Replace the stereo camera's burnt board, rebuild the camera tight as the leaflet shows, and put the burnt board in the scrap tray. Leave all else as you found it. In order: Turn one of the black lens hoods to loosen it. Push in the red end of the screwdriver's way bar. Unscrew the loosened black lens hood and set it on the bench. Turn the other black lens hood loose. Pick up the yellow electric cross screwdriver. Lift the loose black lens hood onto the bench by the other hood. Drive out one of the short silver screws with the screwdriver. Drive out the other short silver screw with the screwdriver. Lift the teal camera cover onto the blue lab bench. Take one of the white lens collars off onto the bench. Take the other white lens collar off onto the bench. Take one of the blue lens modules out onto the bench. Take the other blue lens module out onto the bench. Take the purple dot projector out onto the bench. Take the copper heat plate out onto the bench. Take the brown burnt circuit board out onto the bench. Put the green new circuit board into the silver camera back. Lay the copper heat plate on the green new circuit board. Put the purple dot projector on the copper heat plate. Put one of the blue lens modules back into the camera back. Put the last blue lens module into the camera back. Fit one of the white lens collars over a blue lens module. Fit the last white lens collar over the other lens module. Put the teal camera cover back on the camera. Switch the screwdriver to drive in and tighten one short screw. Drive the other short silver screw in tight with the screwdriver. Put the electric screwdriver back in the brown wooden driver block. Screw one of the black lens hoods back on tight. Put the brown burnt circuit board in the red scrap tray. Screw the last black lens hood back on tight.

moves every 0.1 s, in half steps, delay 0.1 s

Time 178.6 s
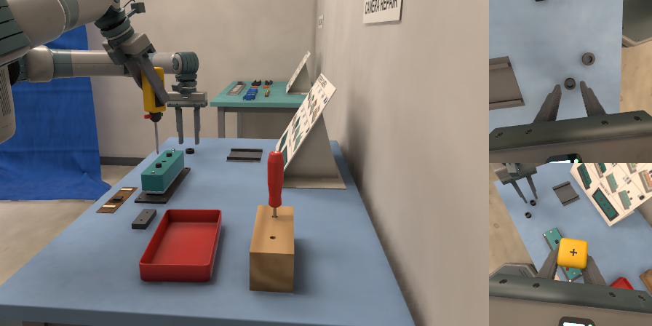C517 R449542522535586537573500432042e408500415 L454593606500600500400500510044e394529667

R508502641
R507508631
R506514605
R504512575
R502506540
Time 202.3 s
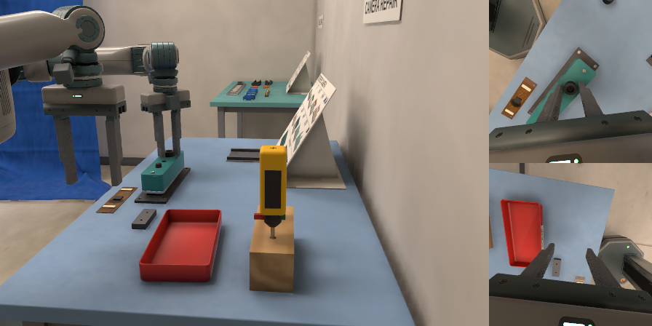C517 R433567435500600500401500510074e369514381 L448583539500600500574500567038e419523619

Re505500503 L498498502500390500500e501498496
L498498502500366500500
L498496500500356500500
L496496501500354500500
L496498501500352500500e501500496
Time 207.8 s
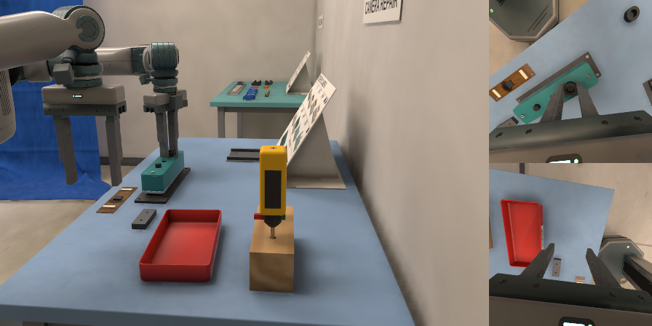C517 R433567435500600500401500510074e369515381 L448584539500600500551500586029e419524619

L498498500500534500500
L498498500500534500500
hold
hold
hold
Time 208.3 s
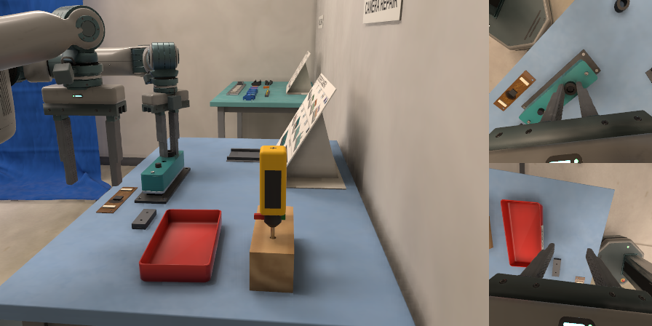C517 R433567435500600500401500510074e369515381 L448584539500600500564500577028e419524619

hold
R495498519500500500460 L498498502500502500516
R491498540 L498494502
R484498576 L498480502
R480496608 L497464505500498500500
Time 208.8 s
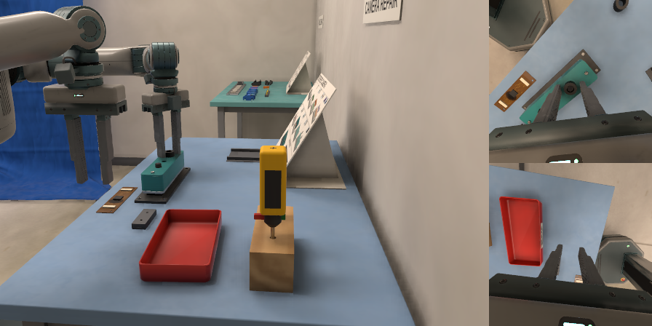C517 R432567438500600500401500510034e370514381 L448583539500600500564500577044e419524619

R476496631 L496456511500490500500e497470507
R474498643e588474559 L494456523500476500500
R471502648e592472566 L490470553500442500500
R471512648e596474576 L483482583500408500500
R472534640e591490574 L480492612500378500500
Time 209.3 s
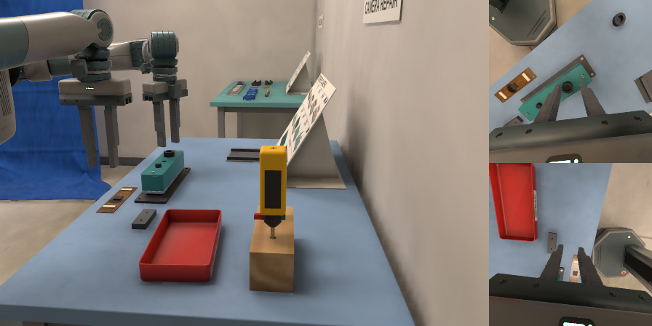C517 R428567464500600500401500510034e385510390 L447576543500600500549500587044e418519621

R474560631e590506579 L477498625500362500500
R476582621 L476514631500354500500
R478594612 L476534629500352500500
R481600603 L477556625500358502500
R483596593 L478572620500362502500
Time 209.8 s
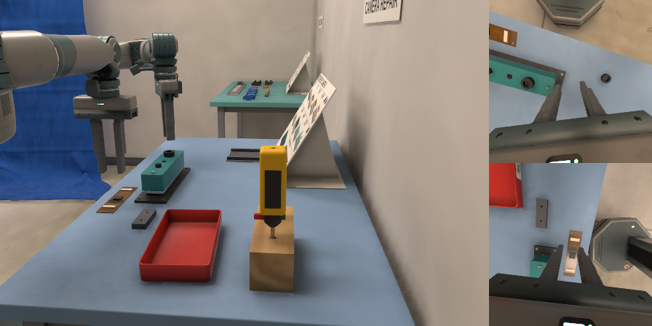C517 R424581489500600499401500510034e403511406 L444579568501600500457501590044e410519643

R486578568 L478576618500366502500e441542595
R490556543 L477568614500370502500e440534589
R494532520e514518518 L481546595500392500500
L485526570500418500500e459514553
L491508540500452500500e477510527
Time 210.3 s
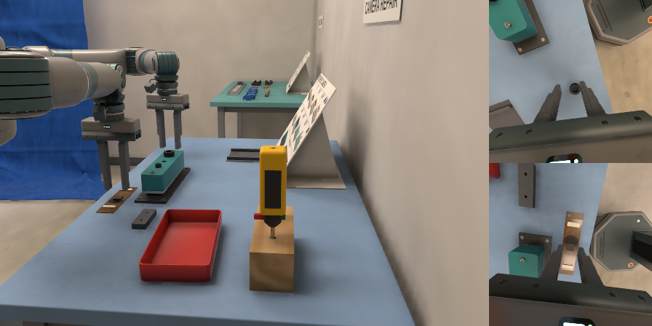C517 R422594500500600500401500510034e412519417 L440592591500600499402501520044e396526665

hold
hold
hold
hold
hold
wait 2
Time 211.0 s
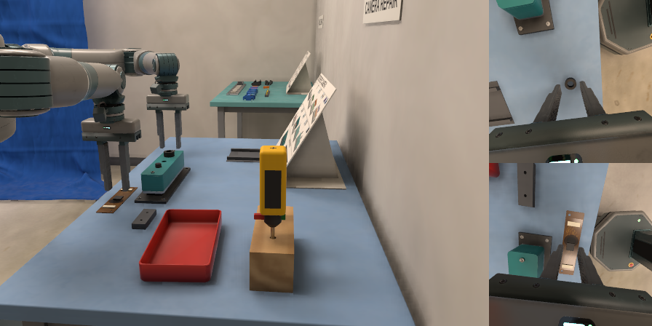C517 R422595500500600500401500510034e412519416 L439593594500600500401500510044e395528667

R499500496 L498498498
hold
hold
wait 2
R498512500 L498518500
R498524502 L498534500
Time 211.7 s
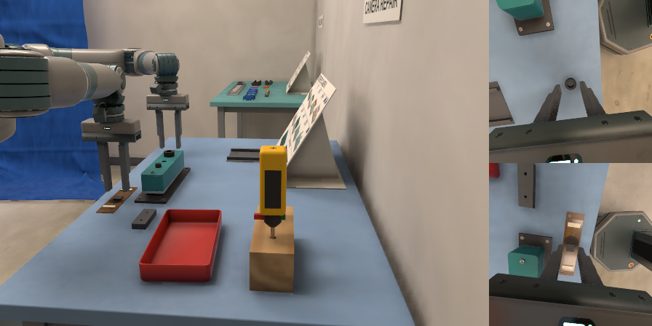C517 R422595500500600500401500510034e412519416 L439593594500600500401500510044e395528667

R498530502 L498544500
R498526500 L498538500
R498516500 L498524498
hold
hold
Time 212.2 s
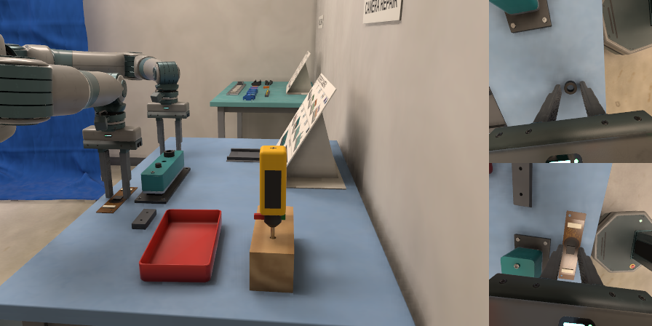C517 R422600500500600500401500510034e413522416 L439600594500600500401500510044e395532666

hold
R498498500500500500466 L498498500500498500460
L498498500500498500460
L498498500500500500468
hold
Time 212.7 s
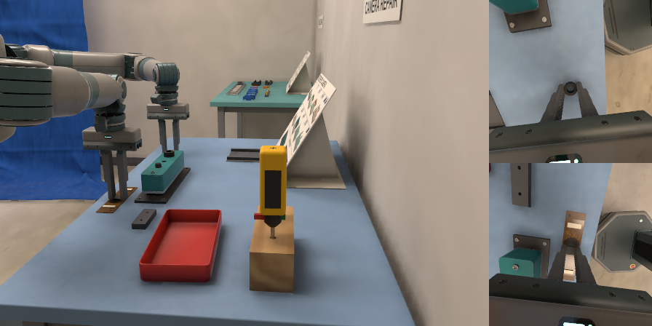C517 R422600500500600500401500510019e413522416 L439601593500600500400500510028e395532666

hold
hold
R500482500 L499478494500492500500
R502460498 L501456484500482500500
R510428486 L503424461500456500500
R521404470 L504404434500430500500
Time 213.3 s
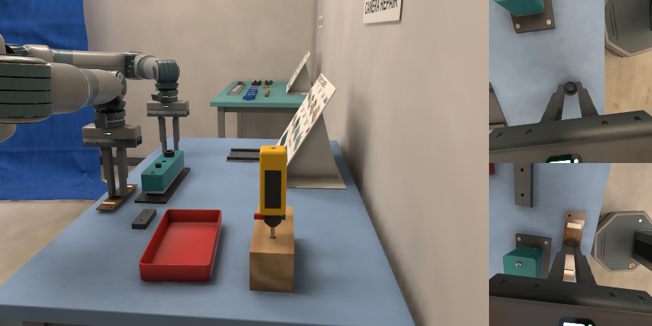C517 R422597500500600500401500510019e412521416 L439597592500600499400500505028e395531666

R537398446e466448462 L505400409502402500500e556444428
R552408429500498500500e456454451 L506408393502384500500e563444413
R561434415e453472448 L507434385500374500500e561454403
R566460408500496500500e454490450 L506460381500370500500e557470402
R570480405e459502455 L508480380498368500500e552482397
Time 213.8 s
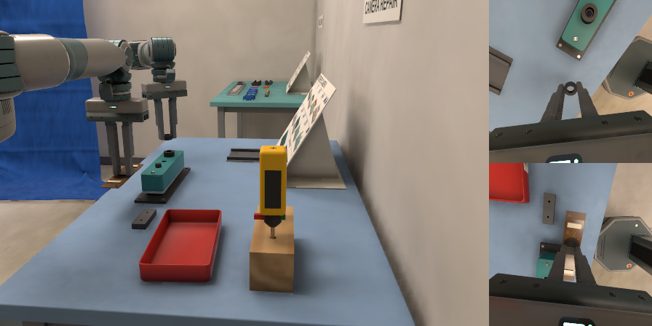C517 R431580488500600501400500509019e405512408 L441580573500600500421501438028e405521652

R572492405 L507490378498366500500e549486393
R573496403498498498500 L507496377498364500500
R575496400498496498500 L507498375498360498500
R576498398 L509498374500358498500
R576498398 L508498372500358498500
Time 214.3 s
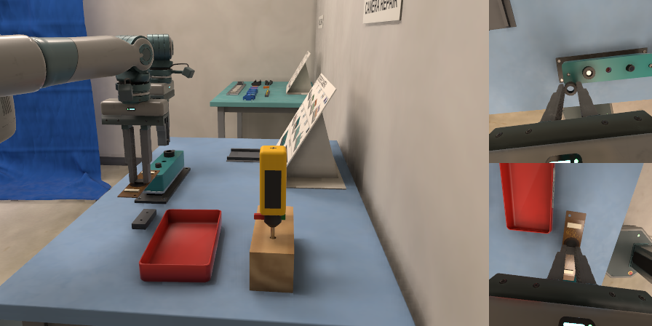C517 R446579468499600501400499507019e397513400 L443579549500600500504500400028e415517631

R576500398500498498500 L508498372500358498500
R576510398500496498500 L508498370498356498500e519492376
R576526398 L508498372498356498500e513490375
R575542400 L506500391498376498500e508492391
R573550403498498498500 L505502418498406498500
